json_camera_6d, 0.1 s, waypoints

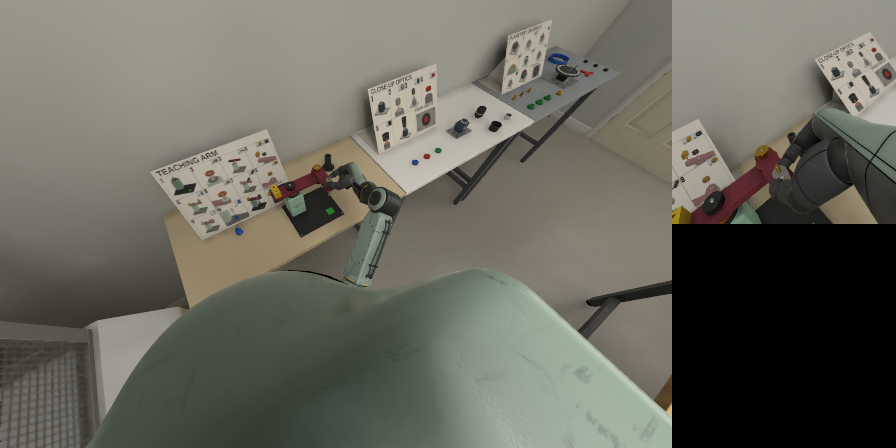R -20 -154 803, -78 7 62, 31 -82 48, 5, tips 21 41 148, 21 76 150, 8 54 76, -13 52 67. Base. Head -34 60. Camera 830, 0 -50 -87
{"arm": {"position": [-0.020, -0.154, 0.803], "rotation": [-0.546, -0.564, -0.619, 0.305, -0.823, 0.480], "gripper": 0.005, "thumb": [0.021, 0.041, 0.148], "index": [0.021, 0.076, 0.150], "middle": [0.008, 0.054, 0.076], "ring": [-0.013, 0.052, 0.067]}, "base": [0.000, 0.000, 0.000], "head": [-0.595, 1.049]}

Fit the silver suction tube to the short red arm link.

{"arm": {"position": [-0.020, -0.151, 0.809], "rotation": [-0.543, -0.565, -0.621, 0.312, -0.823, 0.475], "gripper": 0.000, "thumb": [0.022, 0.054, 0.144], "index": [0.022, 0.063, 0.146], "middle": [0.008, 0.054, 0.077], "ring": [-0.013, 0.052, 0.067]}, "base": [0.000, 0.000, 0.000], "head": [-0.592, 1.049]}
